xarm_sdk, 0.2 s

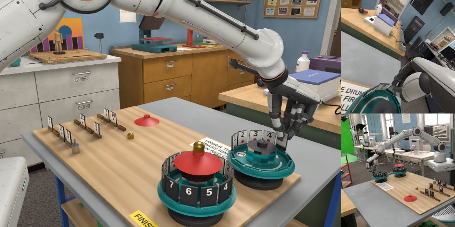R 887 93 141, 7 0 -100, 99 16 7, 0, tips 21 56 176, 34 76 178, 9 77 178, -15 61 79, -31 60 72. Base. Camera 335 -515 465, 29 89 -34, 95 -31 2
arm.set_servo_cartesian([887.4, 93.0, 141.4, 176.1, 0.4, 99.0])
arm.set_gripper_position(0)
arm.move_thumb(20.9, 55.6, 176.5)
arm.move_index(34.4, 75.9, 178.1)
arm.move_middle(8.6, 76.9, 177.9)
arm.move_ring(-14.6, 61.3, 79.2)
arm.move_little(-31.4, 59.8, 72.0)
base.move(0.0, 0.0, 0.0)

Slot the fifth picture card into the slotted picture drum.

arm.set_servo_cartesian([886.1, 93.1, 139.2, 175.8, 0.4, 97.7])
arm.move_thumb(22.0, 65.6, 172.9)
arm.move_index(33.0, 71.4, 176.2)
arm.move_middle(8.7, 72.8, 175.9)
arm.move_ring(-14.6, 61.1, 79.3)
arm.move_little(-30.7, 59.7, 72.0)
base.move(-0.2, 0.1, 0.0)
